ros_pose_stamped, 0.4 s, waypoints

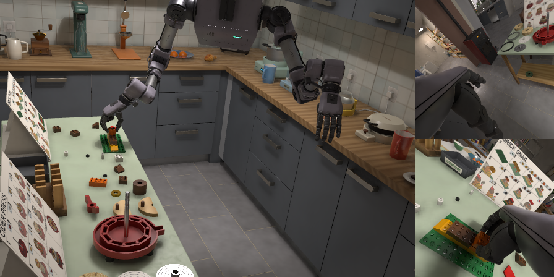R 265 -447 908, 0 0 -100, 47 -88 0, 25, tips 14 26 124, 22 66 125, 5 66 125, -12 43 55, -28 40 51. L 593 425 1179, 0 0 -100, -100 0 0, 96, tips 15 12 123, 26 -105 124, 5 -106 125, -16 -106 122, -40 -102 103. Base. Camera 2054 225 1730, -91 -11 -40, -17 98 10
right_pose: {position: {x: 0.2653, y: -0.4471, z: 0.9084}, orientation: {x: 0.970, y: 0.243, z: 0.000, w: 0.000}}
right_gripper: {position: 0.0252}
right_thumb: {thumb_x: 0.0142, thumb_y: 0.0259, thumb_z: 0.1238}
right_index: {index_x: 0.0222, index_y: 0.0660, index_z: 0.1248}
right_middle: {middle_x: 0.0050, middle_y: 0.0662, middle_z: 0.1247}
right_ring: {ring_x: -0.0118, ring_y: 0.0426, ring_z: 0.0555}
right_little: {little_x: -0.0277, little_y: 0.0399, little_z: 0.0511}
left_pose: {position: {x: 0.5927, y: 0.4246, z: 1.1787}, orientation: {x: -0.707, y: 0.707, z: 0.000, w: 0.000}}
left_gripper: {position: 0.0960}
left_thumb: {thumb_x: 0.0150, thumb_y: 0.0120, thumb_z: 0.1231}
left_index: {index_x: 0.0259, index_y: -0.1054, index_z: 0.1244}
left_middle: {middle_x: 0.0050, middle_y: -0.1062, middle_z: 0.1253}
left_ring: {ring_x: -0.0161, ring_y: -0.1063, ring_z: 0.1217}
left_little: {little_x: -0.0397, little_y: -0.1020, little_z: 0.1032}
base: {forward: 0.0000, left: 0.0000, turn_left: 0.000}

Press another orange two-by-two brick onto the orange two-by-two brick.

right_pose: {position: {x: 0.2645, y: -0.4477, z: 0.9064}, orientation: {x: 0.970, y: 0.243, z: 0.000, w: 0.000}}
right_gripper: {position: 0.0102}
right_thumb: {thumb_x: 0.0212, thumb_y: 0.0648, thumb_z: 0.1068}
right_index: {index_x: 0.0202, index_y: 0.0466, index_z: 0.1171}
right_middle: {middle_x: 0.0050, middle_y: 0.0471, middle_z: 0.1167}
right_ring: {ring_x: -0.0116, ring_y: 0.0427, ring_z: 0.0554}
right_little: {little_x: -0.0275, little_y: 0.0400, little_z: 0.0510}
base: {forward: 0.0001, left: -0.0002, turn_left: 0.000}
